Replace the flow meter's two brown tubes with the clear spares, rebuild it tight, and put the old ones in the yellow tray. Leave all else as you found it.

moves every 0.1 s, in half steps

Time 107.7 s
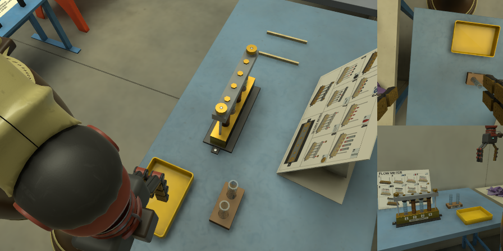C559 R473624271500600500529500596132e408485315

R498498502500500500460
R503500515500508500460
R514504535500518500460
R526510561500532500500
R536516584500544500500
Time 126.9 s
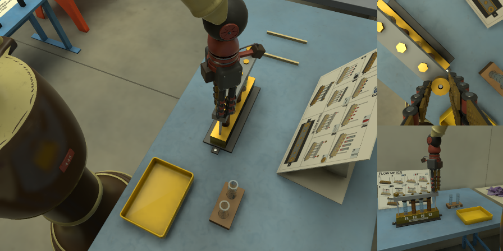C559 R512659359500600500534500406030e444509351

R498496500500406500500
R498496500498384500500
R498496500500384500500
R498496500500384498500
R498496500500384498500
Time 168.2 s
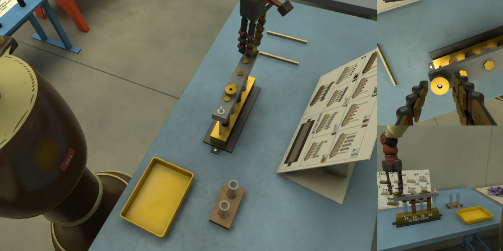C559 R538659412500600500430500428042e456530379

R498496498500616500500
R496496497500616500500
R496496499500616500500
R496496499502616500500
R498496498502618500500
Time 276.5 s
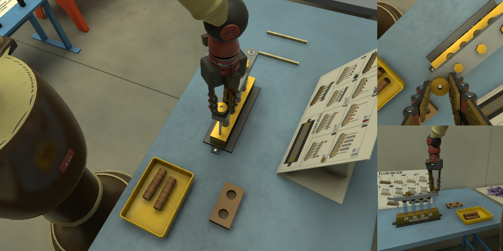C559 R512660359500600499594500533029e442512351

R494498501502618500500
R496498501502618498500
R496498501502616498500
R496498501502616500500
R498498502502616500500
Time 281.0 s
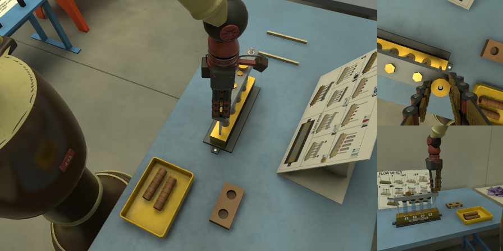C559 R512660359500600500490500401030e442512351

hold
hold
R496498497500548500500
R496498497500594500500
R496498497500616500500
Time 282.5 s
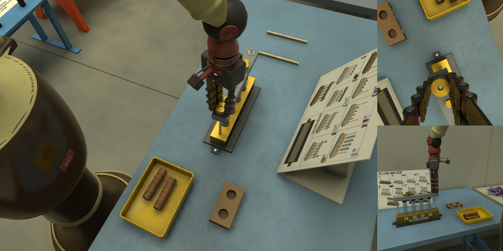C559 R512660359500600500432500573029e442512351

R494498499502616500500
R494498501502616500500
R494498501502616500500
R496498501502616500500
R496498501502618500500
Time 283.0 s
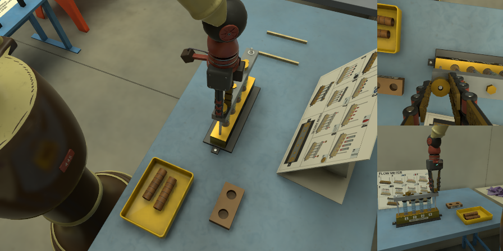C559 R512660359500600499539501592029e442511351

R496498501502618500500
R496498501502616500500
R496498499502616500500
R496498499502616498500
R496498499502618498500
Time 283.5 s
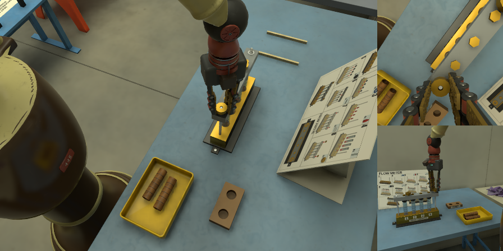C559 R512660359500600499599501513029e443512351

R496498499502618498500
R496498499502616500500
R496498499500616500500
R496498499500618500500
R496498499500610500514
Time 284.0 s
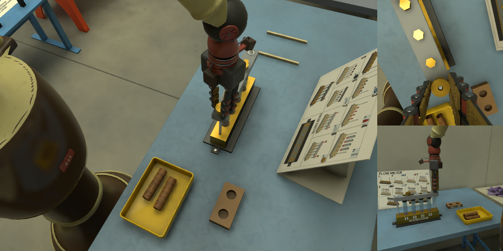C559 R512660359500600500569500427029e443511351

R496498499500570500513
R496498499502528500500
hold
hold
hold
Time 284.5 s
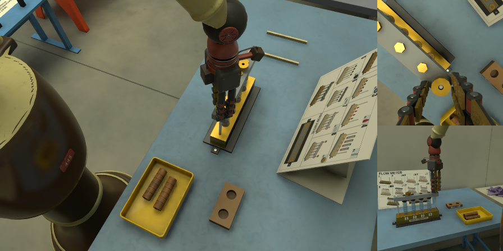C559 R512661359499600500533501405043e443512351

R500494498500492500500
R498496498498454500500
R498496498498410500500
R496496499500388500500
R498496500500384500500
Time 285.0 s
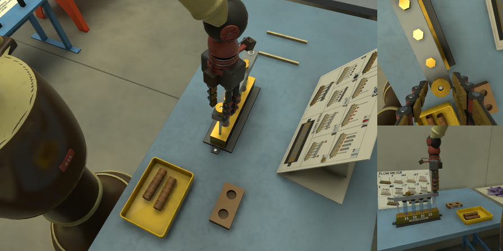C559 R512661359499600499568500427042e443512351

R496496497500384500500
R496496497500382500500
R498496498500382500500
R498496500500384500500
R498496500500384500500
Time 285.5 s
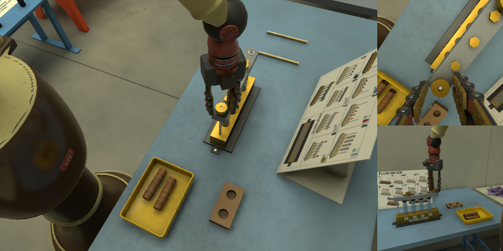C559 R512661359500600499595500532042e443511351

R496496497500384500500
R496496497500384500500
R496496497500384500500
R496498499500384500500
R496498499500384500500
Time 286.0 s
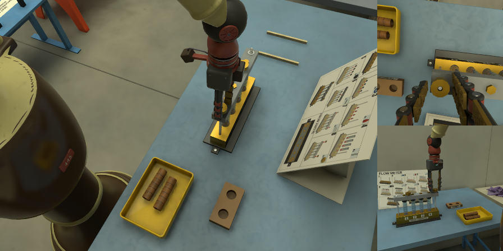C559 R512660359500600500530500595042e443511351

R498498500500382500500
R498496498500382500500
R496496497500384500500
R496496497498384498500
R496496499498384498500
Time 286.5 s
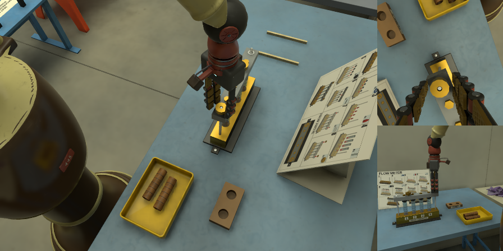C559 R512661359500600500425500567042e443511351

R498496500500384500500
R498496500500384500500
R498496498500382500500
R496496497500382500500
R496496499500384500500
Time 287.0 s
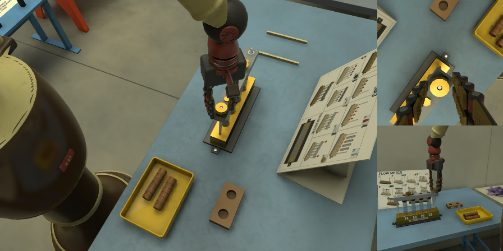C559 R512661359500600500405500469042e443511351

R496498499500384498500
R498496500500384498481
R498496498498384500500
R498496498498390500500
R496498499500430500500
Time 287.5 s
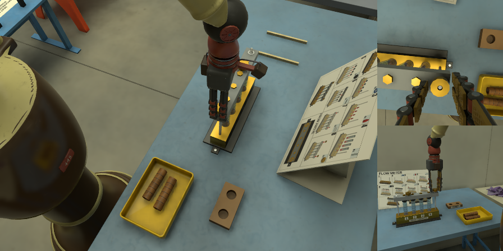C559 R512661359500600500477500403039e443511351

R496496499500472500500
hold
hold
hold
R498496498502502500493
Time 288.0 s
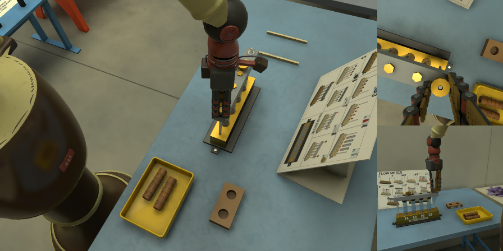C559 R512661359500600500490500401029e443511351

R498496498502500500504
R496496497500500498500
hold
Re492524501
hold
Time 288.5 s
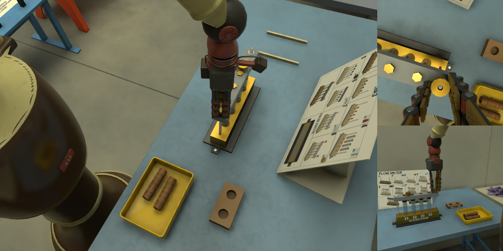C559 R512661359500600500490500401029e443512351

hold
hold
R498496498500546500500
R498496498502594500500
R498496498502616500500
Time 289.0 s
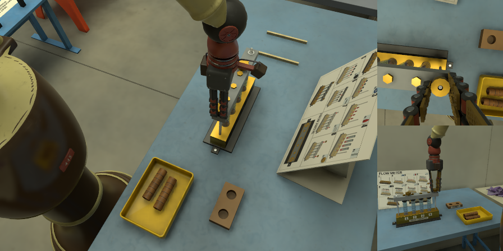C559 R512661359500600500460500409029e442512351

R496496497502618500500
R496496497500618500500
R496496497500618500500
R496496497500618500500
R494496497500618500500
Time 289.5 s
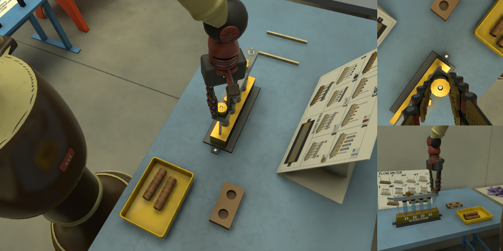C559 R512661359500600500401500489029e442512351

R494496497500618500500
R494496497500618500500
R494496497500618498500
R494496499500616498500
R494496499500616500500
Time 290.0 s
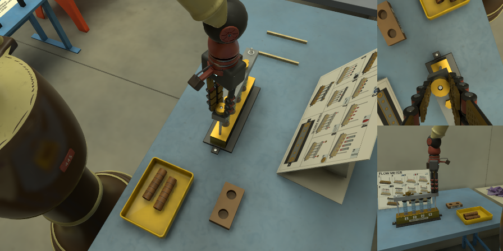C559 R512661359500600500440500580029e442512351

R494496499502618500500
R494496499502618500500
R494496499502618500500
R494496501502618500500
R494496501502618500500
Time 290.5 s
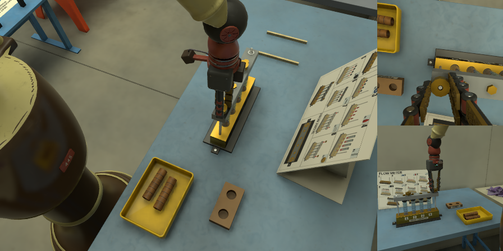C559 R512661359500600499529500596029e443512351

R494496501502618500500
R494496501502618500500
R494496501502618500500
R496496501502618498500
R496496501502618498500
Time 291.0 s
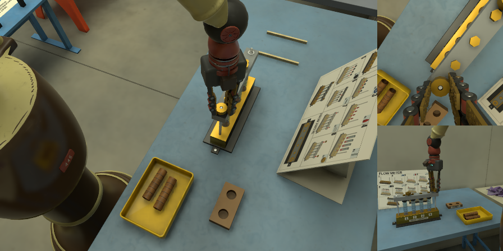C559 R512661359500600499599501513029e443512351

R496496501502618498500
R496496501502618500500
R498496502500618500500
R498496502500618500500
R498496502502610500500
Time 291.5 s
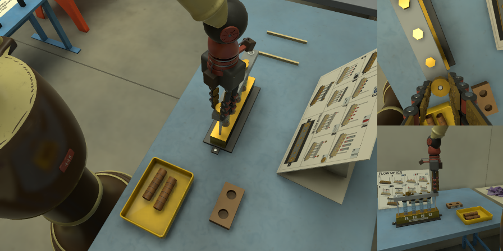C559 R512661359499600500561500421029e443512351

R498496500500570498500
R498496500500528498500
hold
hold
R498496500500500500517
Re492518499
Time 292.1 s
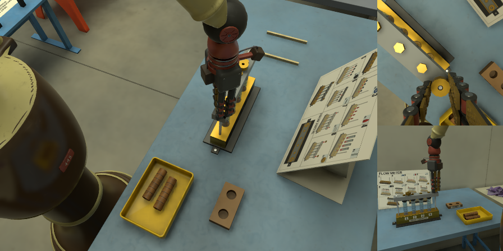C559 R512661359500600500533500406029e443512351

hold
hold
hold
hold
hold
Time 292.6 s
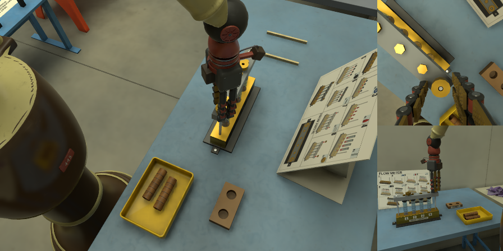C559 R512661360500600500533500406046e442513351

hold
R496492497
R496476497
R496460499500492500500
R499454504500456500500
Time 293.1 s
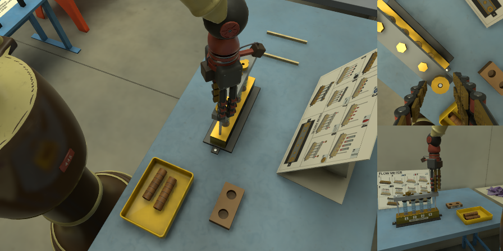C559 R512657359499600500535500406046e440510351

R504462513500414500500
R510478524500392500500
R514492533500388500500
R518498538500388500500
R518496538500388500500
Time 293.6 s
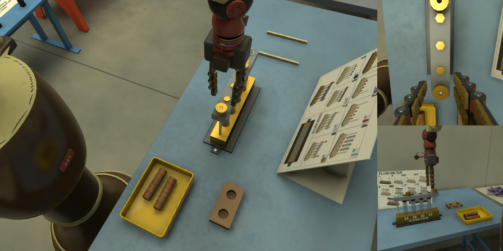C559 R515653365500600500591500459046e441510354

R518494538500388500500
R515496539500388500500
R515498539500388500500
R517496540502388500500
R518496538502388500500
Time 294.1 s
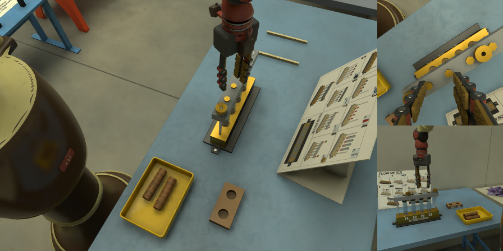C559 R521653376499600500578501563046e444513359

R518496538500388500500
R515498539500388498500
R517496540500388498500
R516496537500388500500
R518496538500386500500
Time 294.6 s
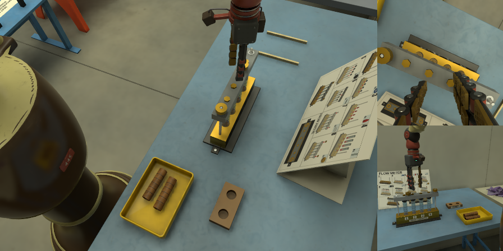C559 R526653387500600499489501599046e447516365

R518498538500386500500
R518496538500390498500
R512496535500402498500
R511496528502418498500
R505496515502450500500
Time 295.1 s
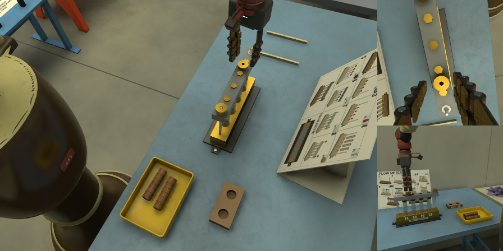C559 R530653395500600499418500557046e450520369

hold
hold
hold
R494508499500500498503
R494520501500500498477
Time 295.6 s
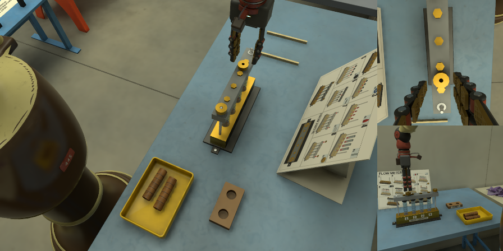C559 R531653397500600500411500545046e450521370

R494534501
R496534499
R496524497
R496506497500500500500
hold
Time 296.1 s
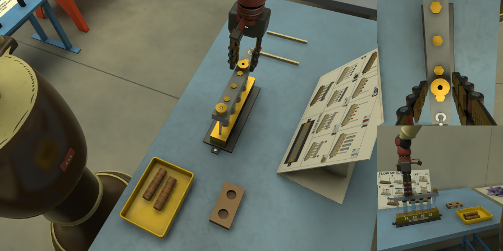C559 R531661397500600500411500545038e452525370

hold
hold
hold
R498496500500500500493
hold
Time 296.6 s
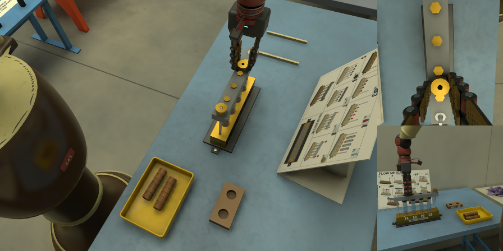C559 R531661397500600500411500545029e452525371

R498496500500500500504
R498492500
R498472500
R499452504500494498500
R504450513500464498500
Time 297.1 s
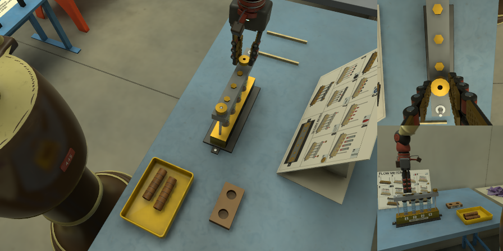C559 R531656398500600500410500543029e450522370

R508466522500430500500
R514484533500408500500
R520496538500398500500
R519500540498394500500
R518498538500394498500
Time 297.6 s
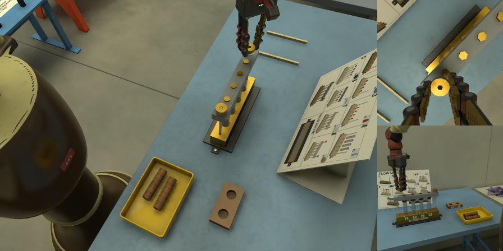C559 R536653407500600500409499458029e453525375

R514496535500406498500
R510496526500422498500
R505494515500454498500
R499496504502482500500
hold
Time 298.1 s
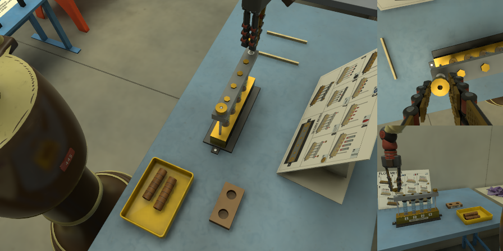C559 R538653412500600500438500422029e454528378

hold
hold
R496500497
R496504497
R496508497
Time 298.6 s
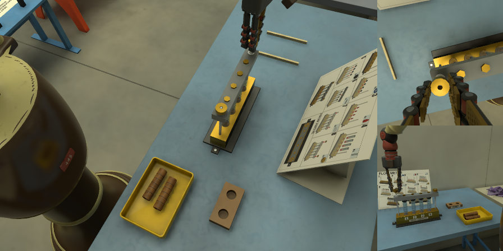C559 R538654412500600500438500422029e454529377

R496506497500502498500
R496506497500516500500
R496506497500530500500
R496508497500538500500
R496508497500536500500
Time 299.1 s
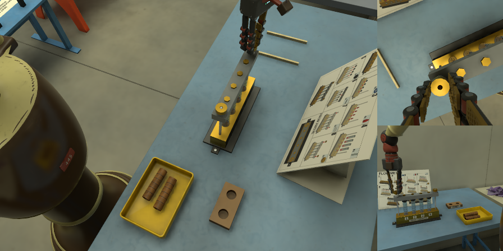C559 R538657412500600500425500434029e455530378

R496508497500522500500
R496506497
R496506497
R496506497498500500500
hold
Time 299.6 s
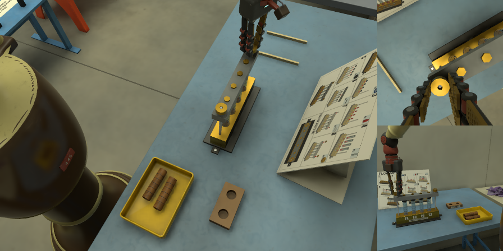C559 R538659412500600501419500442029e456532378

hold
R496504497500544500500
R496504497500588500500
R496504497500610500500
R496504497500610500500
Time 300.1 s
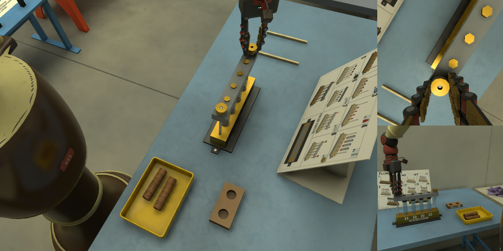C559 R539659412500600500401500487029e456532378

R494504497500610500500
R494504497502612500500
R495504495502612500500
R495504495500612500500
R494504497500610502500
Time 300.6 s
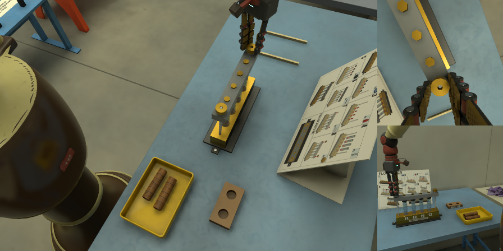C559 R539659412501600500434501576029e456532378

R494504497502610500500
R494504497502612500500
R494504497502612500500
R494504497502610502500
R494504497502610500500
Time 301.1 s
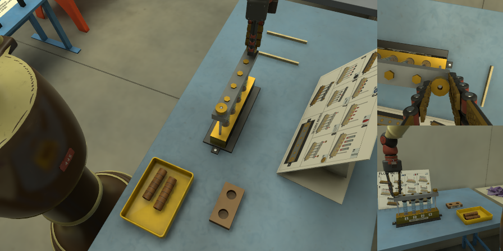C559 R539659412500600500526500596029e456532378

R494504497502612500500
R494504497500612500500
R494504497500612500500
R494504497502610500500
R494504497502610500500
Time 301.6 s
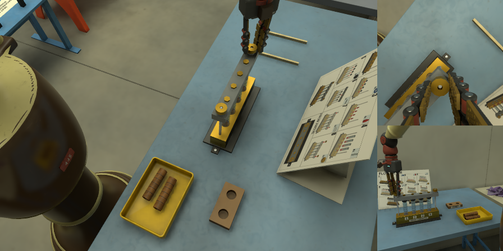C559 R539659412500600500598500522029e456532378

R494504497500612500500
R494504497500612500500
R494504497500612500500
R494504497500610500500
R494504497500604500514
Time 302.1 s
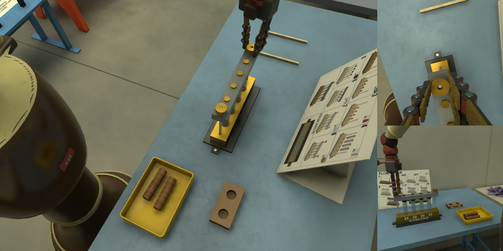C559 R538659412500600500573500431029e456532378

R496504497500568500513
hold
hold
hold
R496492499
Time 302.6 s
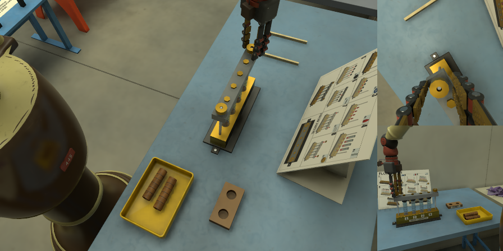C559 R539661412500600500557500418042e456532378

R494492499500494500500
R494494499500454500500
R496496499500412500500
R498496500500388500500
R498496498500384500500
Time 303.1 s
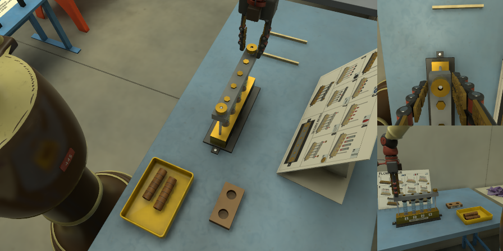C559 R538660412499600500594500466042e456532378

R496496497500384500500
R496496497500384500500
R496496499500382500500
R496496499500382500500
R496496497500384500500
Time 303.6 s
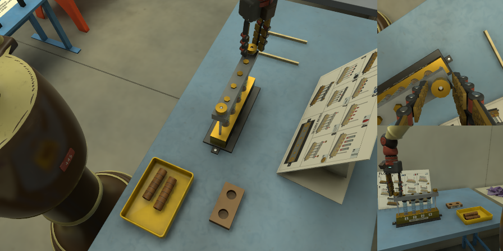C559 R538661412500600500576501565042e456532379

R496496497500384500500
R496496497500384500500
R496496499500384500500
R498494498500384498500
R498496498500384498500
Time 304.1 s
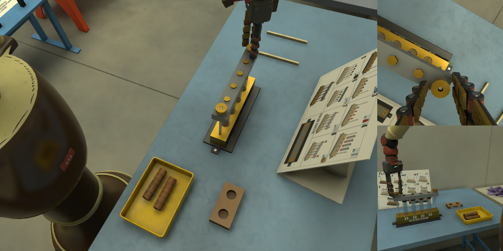C559 R538660412500600500493500600042e456532378

R496496497500384500500
R496496499498382500500
R498496500498382500500
R496496499500384500500
R496496497500384500500
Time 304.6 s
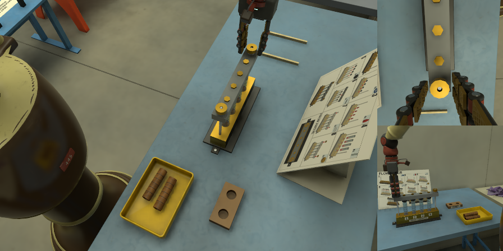C559 R538661412500600500410500544042e456532378

R496494497500384498500
R496496497500384498500
R496496499500384500500
R498496500500384500500
R498496500500382500500
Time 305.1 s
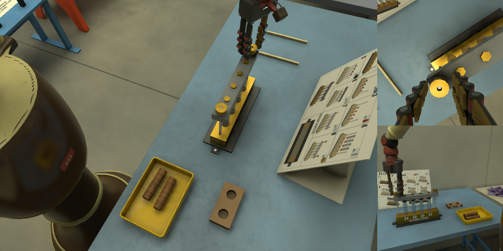C559 R538660412500600501422500437042e456532378

R496496497500382498500
R496496497500384498481
R496494497498384498500
R496496499498392500500
R496496499500430500500
